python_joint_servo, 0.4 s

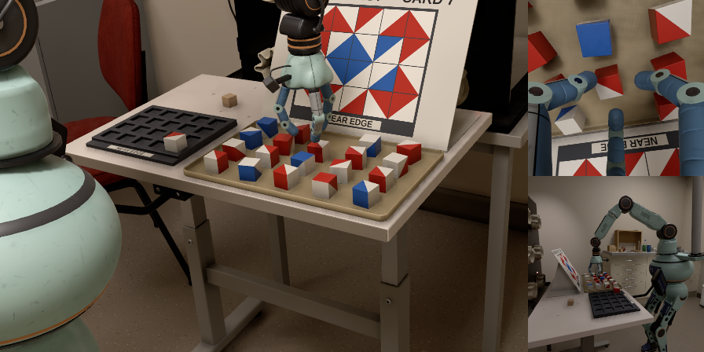R joints 15 48 93 4 33 -66, 499 -144 787, -1 0 -100, 67 74 0, 45, tips 0 -30 147, 26 15 146, -27 16 147. Torso joints 281. Base. Camera -538 -780 1312, 72 52 -45, 55 -83 -9
arm.servo_j([0.265, 0.831, 1.621, 0.066, 0.571, -1.149])
arm.gripper.move(0.045)
arm.move_thumb(0.000, -0.030, 0.147)
arm.move_index(0.026, 0.015, 0.146)
arm.move_middle(-0.027, 0.016, 0.147)
torso.move(0.281)
base.move(0.000, 0.000, 0.000)

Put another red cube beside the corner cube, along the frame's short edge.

arm.servo_j([0.283, 0.859, 1.590, 0.059, 0.567, -1.169])
arm.move_index(0.026, 0.014, 0.146)
arm.move_middle(-0.027, 0.015, 0.146)
